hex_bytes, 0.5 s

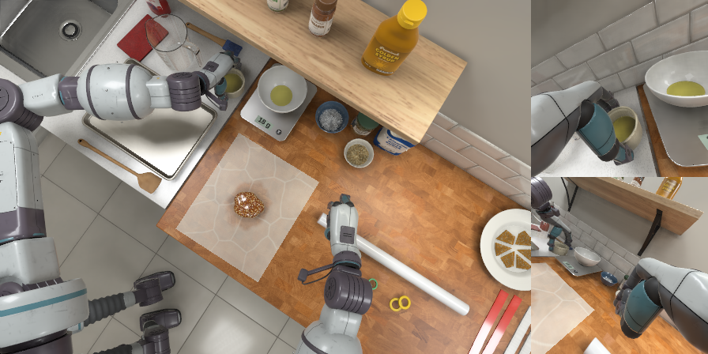R 185 953 60, 1 91 41, 19 -40 90, 0, tips 30 54 100, 26 59 153, 8 55 93. L -112 1054 465, 17 98 7, -32 12 -94, 80, tips 22 -5 153, 30 -107 155, 6 -105 155. Camera 1988, 0 99 15, 100 0 0

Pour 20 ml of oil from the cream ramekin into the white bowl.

800800800800800800FFF8008008008008008008008008007F280380980080080073380187C7FE80B7A18057F97E47FA
